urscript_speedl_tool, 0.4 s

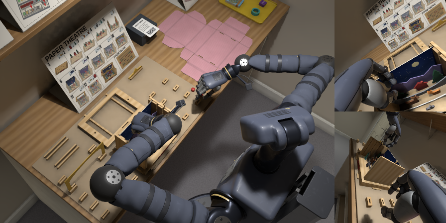R 228 1247 830, -39 91 -17, -83 -42 -36, 17, tips 14 24 124, 15 69 126, 6 43 74, -10 40 66, -21 39 60. L -11 1192 638, -4 100 6, 84 7 -53, 11, tips 15 -34 124, 23 -60 125, 6 -60 125, -10 -41 66, -21 -40 59. Base. Camera 2194, 6 85 52, 100 -7 0

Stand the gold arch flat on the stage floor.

speedl(in_tool([0.000, 0.000, 0.000, 0.00, 0.00, 0.00]), a=5) # right
rq_move(209) # right
set_thumb([0.000, 0.000, 0.000]) # right
set_index([0.000, 0.000, 0.000]) # right
set_middle([0.000, 0.000, 0.000]) # right
set_ring([0.000, 0.000, 0.000]) # right
set_little([0.000, 0.000, 0.000]) # right
speedl(in_tool([-0.192, -0.110, -0.018, -0.06, -0.01, 0.04]), a=5) # left
rq_move(218) # left
set_thumb([0.000, 0.000, 0.000]) # left
set_index([0.000, 0.000, 0.000]) # left
set_middle([0.000, 0.000, 0.000]) # left
set_ring([0.000, 0.000, 0.000]) # left
set_little([-0.001, 0.003, 0.002]) # left
set_base([0.000, 0.000, 0.000])
